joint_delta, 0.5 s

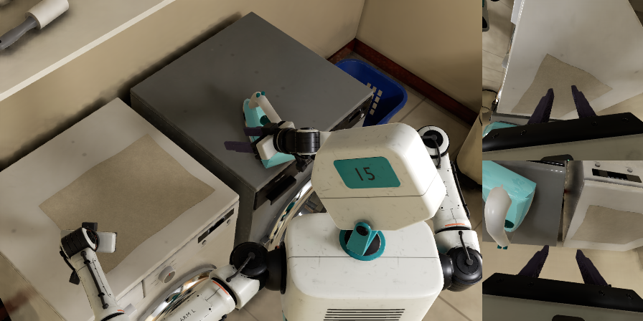R joints 104 -2 -97 87 -119 45 -116, 518 245 170, 52 62 -59, -72 69 8, 70. L joints 92 135 -90 109 108 -62 -34, 252 615 71, 57 -4 -82, 6 100 0, 46. Torso joints 303. Camera -664 366 1567, 62 -7 -78, -3 -100 7

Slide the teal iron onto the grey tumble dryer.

R518577508474523561555499
